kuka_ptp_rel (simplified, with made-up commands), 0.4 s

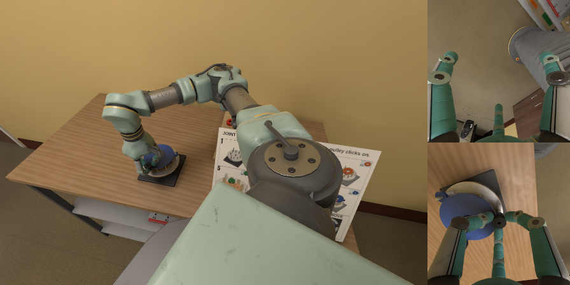R joints 74 51 -82 112 -136 109 143, 450 -256 102, 0 0 -100, 46 89 0, 24, tips 0 -19 147, 17 11 147, -18 10 147. L joints 112 60 -74 122 -120 148 -80, 346 292 384, 0 0 -100, 0 -100 0, 142, tips 0 82 147, 71 -41 147, -71 -41 147. Torso joints 439. Base. Head -58 48. Camera 67 -67 623, 35 -57 -74, -85 -53 0

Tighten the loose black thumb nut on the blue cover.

R: PTP_REL {A1 4.55, A2 0.42, A3 -6.36, A4 0.17, A5 4.22, A6 -5.60, A7 -37.29}
R: GRIP(33.4)
R: SET_thumb({thumb_x 0.0, thumb_y -5.4, thumb_z 0.2})
R: SET_index({index_x 2.3, index_y 1.7, index_z 0.2})
R: SET_middle({middle_x -2.8, middle_y 1.9, middle_z 0.0})
